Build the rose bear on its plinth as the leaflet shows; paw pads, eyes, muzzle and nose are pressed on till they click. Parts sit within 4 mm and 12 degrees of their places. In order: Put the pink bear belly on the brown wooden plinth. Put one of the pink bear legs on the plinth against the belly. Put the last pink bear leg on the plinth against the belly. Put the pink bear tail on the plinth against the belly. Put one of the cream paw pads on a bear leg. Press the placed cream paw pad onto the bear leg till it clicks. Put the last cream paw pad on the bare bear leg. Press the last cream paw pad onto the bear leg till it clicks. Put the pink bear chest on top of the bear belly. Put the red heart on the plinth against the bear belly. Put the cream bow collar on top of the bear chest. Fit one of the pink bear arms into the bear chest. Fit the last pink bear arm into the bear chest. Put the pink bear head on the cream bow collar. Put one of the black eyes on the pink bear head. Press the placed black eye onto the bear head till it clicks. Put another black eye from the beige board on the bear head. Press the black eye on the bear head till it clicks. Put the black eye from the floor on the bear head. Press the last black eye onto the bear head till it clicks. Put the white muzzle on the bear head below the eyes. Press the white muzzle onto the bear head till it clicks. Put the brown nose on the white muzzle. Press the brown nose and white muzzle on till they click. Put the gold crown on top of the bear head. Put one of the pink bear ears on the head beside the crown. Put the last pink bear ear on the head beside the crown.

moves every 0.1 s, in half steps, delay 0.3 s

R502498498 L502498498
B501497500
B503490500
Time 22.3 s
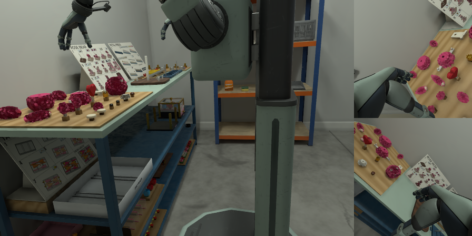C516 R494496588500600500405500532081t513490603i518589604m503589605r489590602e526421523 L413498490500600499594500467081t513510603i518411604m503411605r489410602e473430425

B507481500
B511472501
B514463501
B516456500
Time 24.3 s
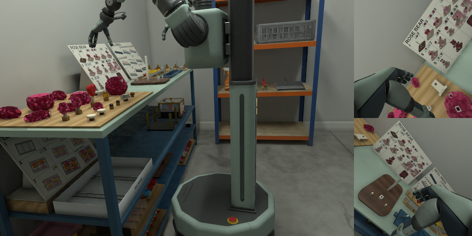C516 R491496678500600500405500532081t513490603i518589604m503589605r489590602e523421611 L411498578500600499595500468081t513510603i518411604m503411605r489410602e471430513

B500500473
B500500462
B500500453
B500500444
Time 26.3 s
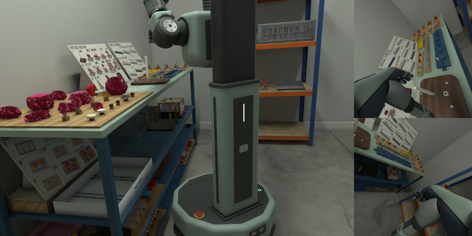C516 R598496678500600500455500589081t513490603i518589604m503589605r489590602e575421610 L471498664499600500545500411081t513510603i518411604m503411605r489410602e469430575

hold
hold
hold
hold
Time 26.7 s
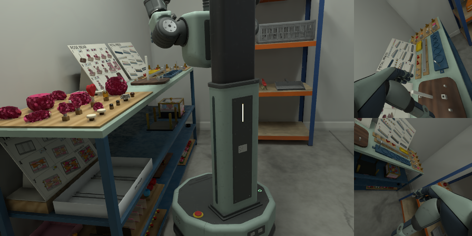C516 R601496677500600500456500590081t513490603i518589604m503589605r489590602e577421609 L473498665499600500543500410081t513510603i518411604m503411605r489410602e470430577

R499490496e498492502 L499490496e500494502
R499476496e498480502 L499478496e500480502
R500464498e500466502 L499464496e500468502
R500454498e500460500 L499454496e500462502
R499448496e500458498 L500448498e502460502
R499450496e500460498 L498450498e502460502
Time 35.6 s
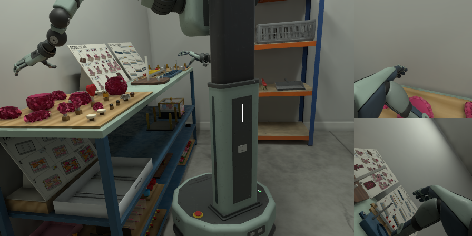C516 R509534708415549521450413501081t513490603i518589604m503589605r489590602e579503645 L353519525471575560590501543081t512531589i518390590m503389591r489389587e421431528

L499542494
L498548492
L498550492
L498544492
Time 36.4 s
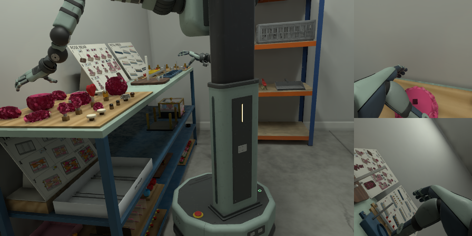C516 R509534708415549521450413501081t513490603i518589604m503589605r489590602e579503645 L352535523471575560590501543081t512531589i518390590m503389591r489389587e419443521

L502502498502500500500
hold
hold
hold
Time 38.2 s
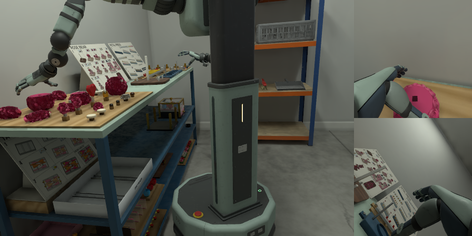C516 R509534708415549521450413501081t513490603i518589604m503589605r489590602e579503645 L352538523471574560590500543081t512531589i518390590m503389591r489389587e419446519

L500532498
L500524500
L502516500
L504510499498500500500
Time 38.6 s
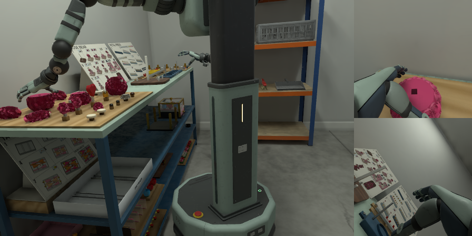C516 R509534708415549521450413501081t513490603i518589604m503589605r489590602e579503645 L351546523471574560590500543081t512531589i518390590m503389591r489389587e420452515

hold
hold
L500502498
hold
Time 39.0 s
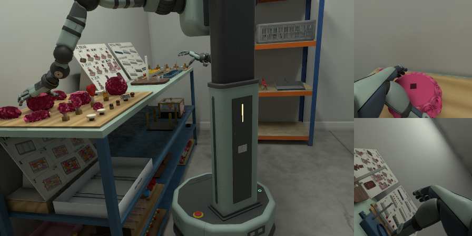C516 R509534708415549521450413501081t513490603i518589604m503589605r489590602e579503645 L351549523471575560590500543081t514531589i518390590m503389591r489389587e420456513

hold
Li500501502m500502502r500501502
Li500505504m500505504r500505504
Li500505504m500506504
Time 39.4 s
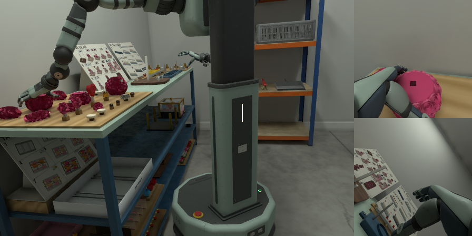C516 R509534708415549521450413501081t513490603i518589604m503589605r489590602e579503645 L351550523471575560590500543081t513531589i518390590m503389591r489389587e420457512

Li500507505m500506504r500505504
Li500505504m500505504r500504504
Li500505504m500504504r500504503
Li500505504m500505504r500505504
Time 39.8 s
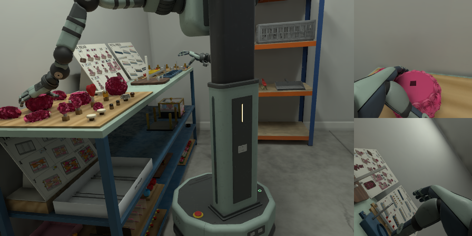C516 R509534708415549521450413501081t513490603i518589604m503589605r489590602e579503645 L351550523471575560590501543081t513531589i518394593m503394595r489393591e420457512

Li500506504m500506504r500506504
Li500503502m500506504
Li500501500m500506503r500506503
Li500499499m500506503r500505503
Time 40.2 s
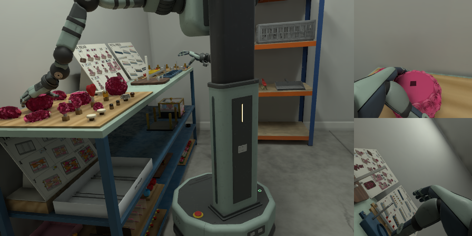C516 R509534708415549521450413501081t513490603i518589604m503589605r489590602e579503645 L351550523471575560590501543081t513531589i518400598m503400600r489398595e420457512

Lt500499500i500503501m500501500r500506503
Lt500495504i500506503m500502500r500505503
Lt500491507i500509504m500503500r500504502
Lt500489508i499509504m500505501
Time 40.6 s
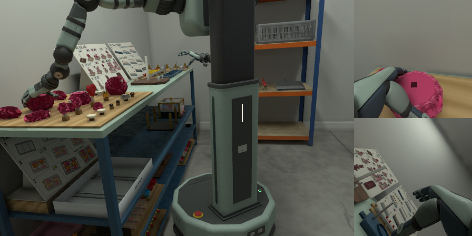C516 R509534708415549521450413501081t513490603i518589604m503589605r489590602e579503645 L351550523471575560590501543081t513531589i518402599m503405603r490405599e420457512

L504498499t499491505m500505501r500503501
L504496499t499491505i499511504m500509503r500503501
L502492500t498493503i499512504m500511503
L502486500i499512504r500504501
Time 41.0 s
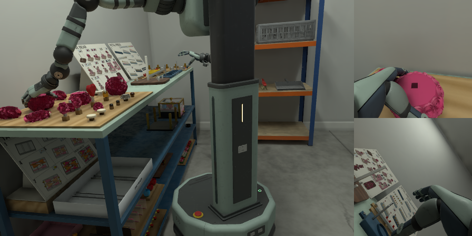C516 R509534708415549521450413501081t513490603i518589604m503589605r489590602e579503645 L351549523471575560590501543081t514523596i518408602m503407603r490409602e420457512

L502480500t498493503m500510502
L502476500t498494502
L504478499t497495502m501509501
L502482500
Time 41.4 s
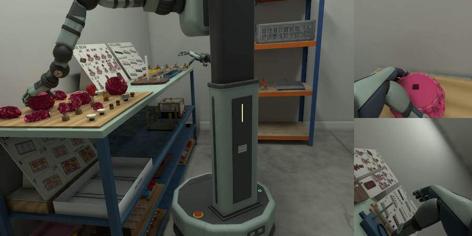C516 R509534708415549521450413501081t513490603i518589604m503589605r489590602e579503645 L351548523471575560590501543081t514519598i518410604m503410605r489411602e420455513

L502486500
hold
Lr501503501
hold
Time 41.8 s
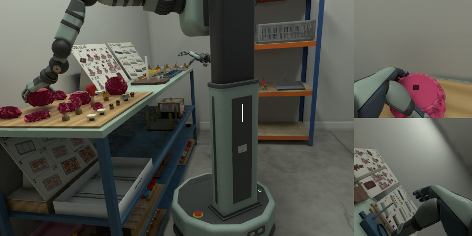C516 R509534708415549521450413501081t513490603i518589604m503589605r489590602e579503645 L351544523471575560590501543081t513520598i518412604m503411605r489412603e419452516

hold
L502484500
R502500498 L504468501
L508456500
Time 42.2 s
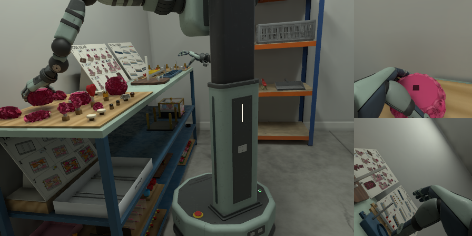C516 R509534708415549521450413501081t513490603i518589604m503589605r489590602e579503645 L351543523471575560590501543081t513521598i518412604m503411605r489413603e419451516

R502502498 L510446500
R502502498500498498500 L511428502
R500502498 L511414506e510434535
R500500498500500498500 L518418515
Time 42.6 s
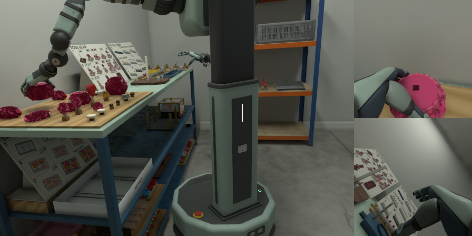C516 R508534708415549521450413501081t513490603i518589604m503589605r489590602e579503645 L352536523471575560590501543081t513521598i518412604m503412605r490413603e419446519

R502500498500500498500 L526426523500502500500
R502500500500498498500 L530440536
R502502498500498498500 L533454550502504500500
R500500498502500498500 L540468563
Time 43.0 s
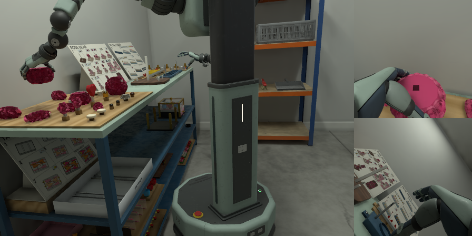C516 R508535708416550520449414501081t513490603i518589604m503589605r489590602e578503645 L355519526471575560590501543081t513521598i518412604m503412605r490413603e421432528

R500500498502500498500 L544478570500504500500
R502500498500498498500 L547486576
R501500496500498498500 L550488579500504500500i500508503m501509501r500503501
R502500498 L551486581
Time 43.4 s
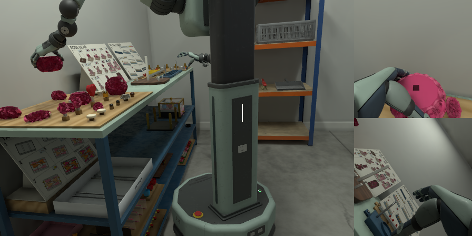C516 R508536708417552519447415500081t513490603i518589604m503589605r489590602e578503645 L362510538472575561591500541081t513521598i518412604m503412605r490413603e425421537

R502502498500500498500 L549486581500504500500
R501502496500498498500 L549488581500504500500
R502500498500498498500 L549488581500504500500t499494502i499511503m501508501r500501500
R502500498 L549488581500504500500
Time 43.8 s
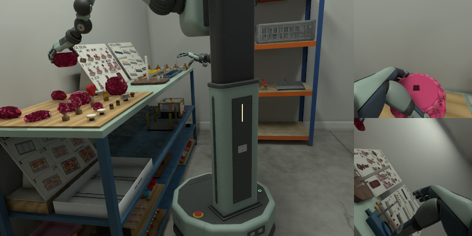C516 R507536708417553519446416500081t513490603i518589604m503589605r489590602e578503646 L373508556473575561592501539081t513521598i519410604m503412606r489413603e430413548

R502500498500500498500 L551486581500504500500
R502502498 L550488579502504500500
R502500498502498498500 L550490579
R501500496 L550490579500504500500
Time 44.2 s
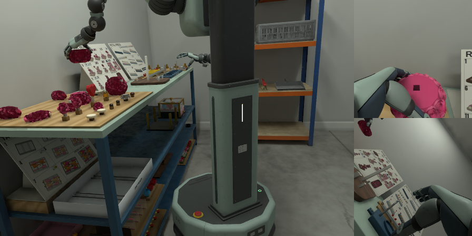C516 R507537708418554518445417499081t513490603i518589604m503589605r489590602e578502646 L383505575475575562593501536081t513521598i519411604m503412606r489413603e439408561

R501500496500498498500 L550490579
R501500496 L550490577500502500500e593512580
R499498496500500498500 L550490577500504500500e595514567
R499498496499500496500 L553494574e587514551
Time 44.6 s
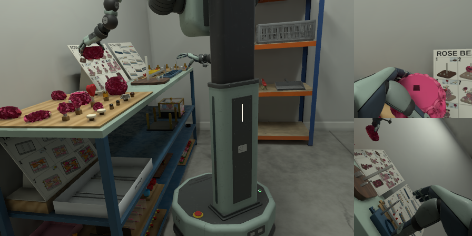C516 R507538708419556517443418498081t513490603i518589604m503589605r489590602e577502646 L394503593477575563594501534081t513521598i519412604m503412606r489413603e453405578

R499498494 L553494574500502500500e565504527
R499500494502498498500 L553494574502504500500e538494504
L551494575502504500500i498508503m501509501r501502501e517490494
R497498495 L553498572500504500500e503492493
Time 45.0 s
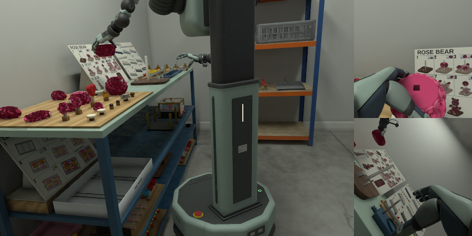C516 R507539708420558516442419499081t513490603i518589604m503589605r489590602e577502646 L405502611479575562595501531081t513521598i519412604m503412606r489413603e473408592

R497500497500500498500 L555498574500504500500e498498498
R499502496499498496500 L556498576500504500500e499506504
R499500494 L556498576502504500500e503512512
L556500576502504500500e500516516
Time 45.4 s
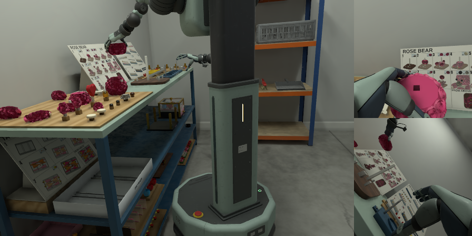C516 R506540708420558516441419498081t513490603i518589604m503589605r489590602e577502646 L417501628481575563596501529081t513521598i518410604m503413606r489414604e478406592

R497498495500500498500 L557502575500504500500e496522519
R497500497501498496500 L557502573500504500500e496526521
R499500496 L555502574500504500500e495530524
L553500572500506500500e504532526
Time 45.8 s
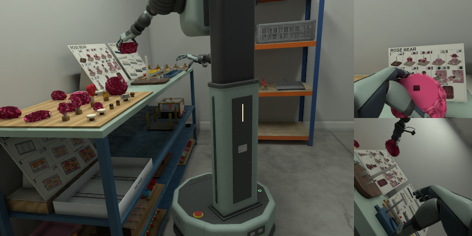C516 R506540708421560515440420498081t513490603i518589604m503589605r489590602e576502646 L429501646482575564597501526081t513521598i518410604m503413606r489414604e479407594

R499498494500500498500 L551498567e504532526
R499498494 L547496555502504500500e505530523
R499498494500498498500 L536498541e504528520
R499498494 L525498531e498526517
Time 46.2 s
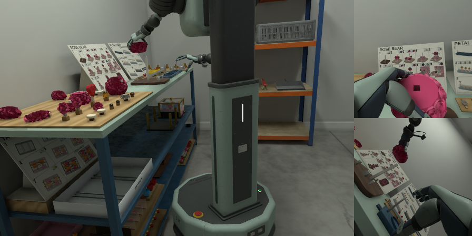C516 R506541708422561514438422497081t513490603i518589604m503589605r489590602e576502646 L441502663484575564597501523081t513521598i518410604m503413606r489414604e479413599

R499498496 L515500523500502500500e499522513
L510500516e498516511
L506498511e495514507
hold
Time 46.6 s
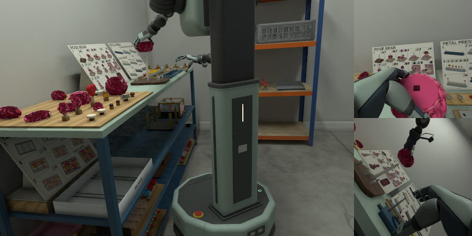C516 R505541708423562513437422497081t513490603i518589604m503589605r489590602e575501646 L449502673485575565598500521081t513521598i518410604m503413606r489414604e480419603

hold
hold
L499498496t497494502i499511503m501508501r501500500
hold
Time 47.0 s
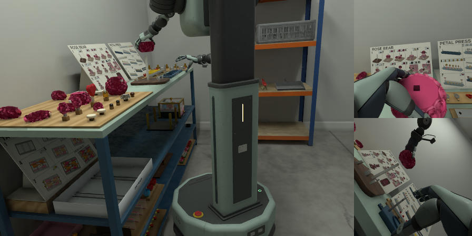C516 R505542708423562513437422497081t513490603i518589604m503589605r489590602e575501646 L450502675486575565598501521081t513521598i518410604m503413606r489414604e479421604

hold
R498496492 L497500497i499509503m501507500r500501500
R498496490 L497500495
hold
R499496494
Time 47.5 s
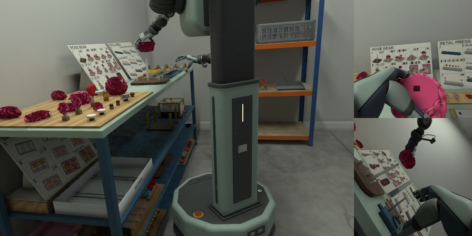C516 R505542708423562513437422497081t513490603i518589604m503589605r489590602e575501646 L450502675486575565598501521081t513521598i518411604m503413606r490413604e479421604

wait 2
L495504497
L493510495500498500500
L493514495
L493514497500498502500
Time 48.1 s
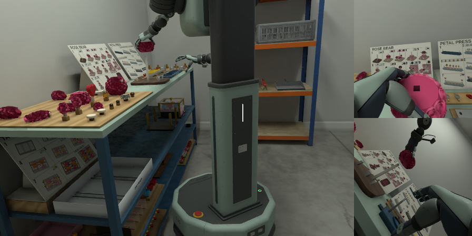C516 R505542707423562513437422497081t513490603i518589604m503589605r489590602e575501646 L450502675486575565598501521081t513521598i518411604m503413606r490414604e479421604

L495512497
L499508496
hold
hold
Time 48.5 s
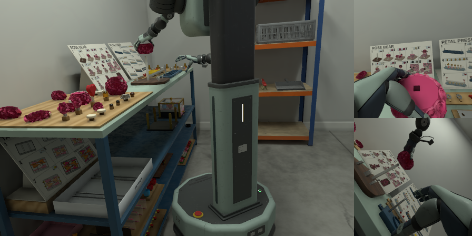C516 R505542707423562513437422497081t513490603i518589604m503589605r489590602e575501646 L448505675484575565598501522081t513521598i518411604m503413606r490414604e479423605

hold
L501502496
L501504496500498498500
L501508496
L499508496e489516506
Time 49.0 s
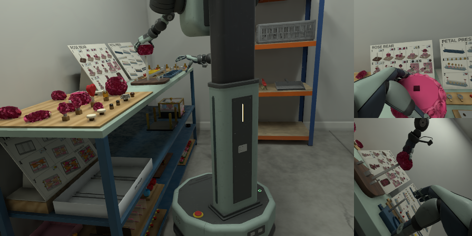C516 R505542707423562513437422497081t513490603i518589604m503589605r489590602e575501646 L448506675484575565597502522081t513521598i518411604m503413606r490414604e479424606

L500508498t499494502i498510503e483518506
L498508498e487516505
L497510497e493514506
L500508498
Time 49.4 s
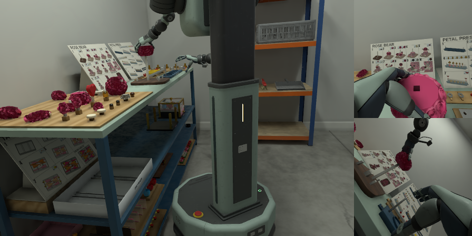C516 R505542707423562513437422497081t513490603i518589604m503589605r489590602e575501646 L449508674484575564597501523081t513521598i518411604m503413606r490414604e478426606

L500506498
L502508498
L501508496
L499504496
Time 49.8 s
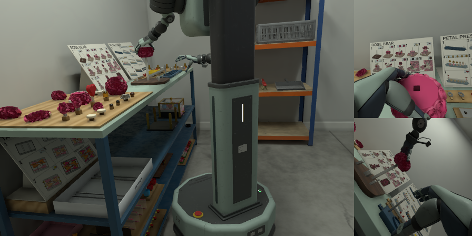C516 R505542707423562513437422497081t513490603i518589604m503589605r489590602e575501646 L448510675484575564597501523081t513521598i518411604m503413606r490414604e476428607

hold
hold
L499504496
L499510496500500502500
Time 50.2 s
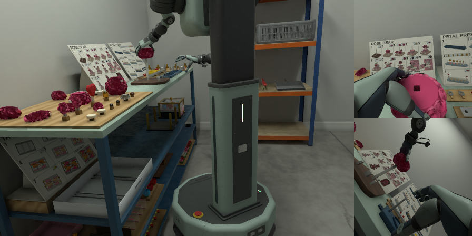C516 R505542707423562513437422497081t513490603i518589604m503589605r489590602e575501646 L448512675484575564597501523081t513521598i518411604m503413606r490414604e476429607

L499520496
L499528496
L499530496
L499530496
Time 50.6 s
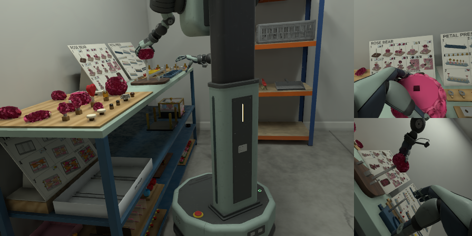C516 R505542707423562513437422497081t513490603i518589604m503589605r489590602e575501646 L448513675484575564597501523081t513521598i518411604m503413606r490414604e477430608

L499530496
L499532496
L499532496
L501532496
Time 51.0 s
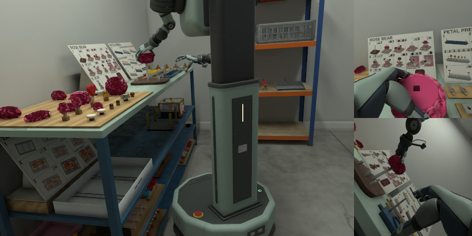C516 R505542707423562513437422497081t513490603i518589604m503589605r489590602e575501646 L448520674483575564597502523081t513521598i518411604m503413606r490414604e477435610

L502532498e491536506
L500532498t498494502i499509503r500501500e485540505
L500532498e491538504
L500532498
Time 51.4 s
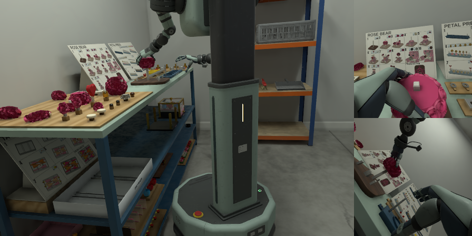C516 R505542707423562513437422497081t513490603i518589604m503589605r489590602e575501646 L448527674483575564597502523081t513521598i518411604m503413606r490414604e477441612

L499532496
L499530496
L499530496
L499530496
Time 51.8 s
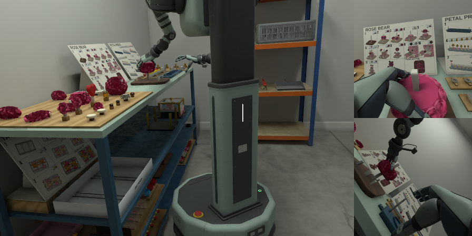C516 R505542707423562513437422497081t513490603i518589604m503589605r489590602e575501646 L448535675483575564597502523081t513521598i518411604m503413606r490414603e475449613

L499526496
L497520497
L497512497
L499506496
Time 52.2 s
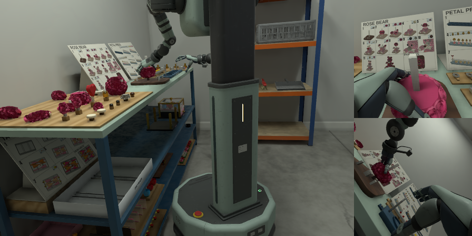C516 R505542707423562513437422497081t513490603i518589604m503589605r489590602e575501646 L448542674483575564597502523081t513521598i518411604m503413606r490414603e476455613

L500502498
hold
hold
L499500496
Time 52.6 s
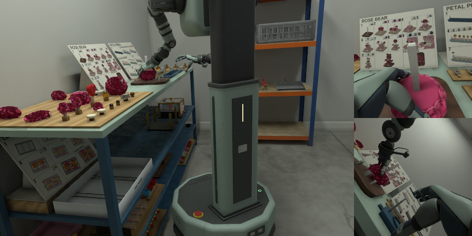C516 R505542707423562513437422497081t513490603i518589604m503589605r489590602e576501646 L448546674484575564597502523081t513521598i518411604m503413606r489414603e477459613

hold
L499500496
L500500498
L500500498
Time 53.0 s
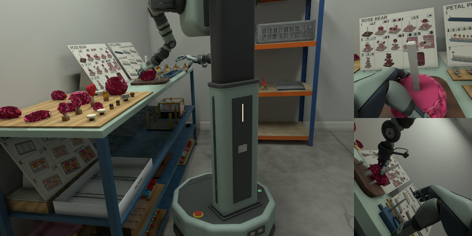C516 R505542707423562513437422497081t513490603i518589604m503589605r489590602e575501646 L448546674484575564597502523081t513521598i518411604m503413606r489414603e477459613

L499500496
hold
hold
Li500507502m501505500
Lt498498501i500502501m500502500
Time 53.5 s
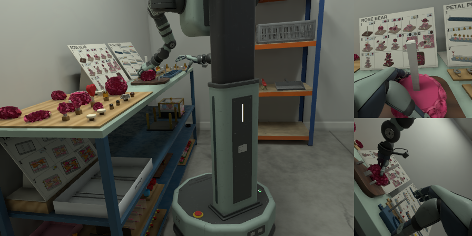C516 R505542707423562513437422497081t513490603i518589604m503589605r489590602e575501646 L448546674483575564597502523081t513521598i518411604m503413606r489414603e477459613

Lt500501500i500499500m500499500r500499500
hold
Lt499501499i499499499m500499499r500498499
Lt498500499i500499499m500499499
Lt500501498i500497498m500497498r500496498
Lt498503497i500491495m500492495r500492496
Lt498506494i500487492m500488492r500488493
Lt497507492i500486491m500487492r500486491
